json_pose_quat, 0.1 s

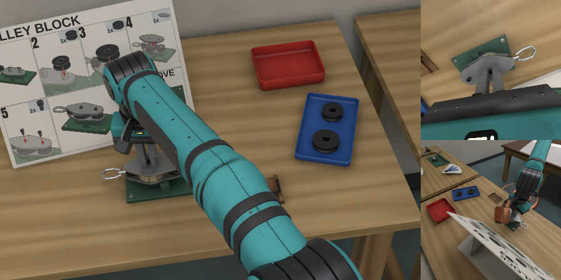R 582 -506 913, 0 0 -100, 97 26 -1, 9. Base. Camera 154 231 1877, 25 -63 -74, -95 -30 -6
{"arm": {"position": [0.582, -0.506, 0.913], "rotation": [0.000, -0.607, -0.794, 0.003], "gripper": 0.009}, "base": [0.000, 0.000, 0.000]}

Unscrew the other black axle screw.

{"arm": {"position": [0.581, -0.505, 0.914], "rotation": [0.001, -0.320, -0.947, -0.001], "gripper": 0.000}}
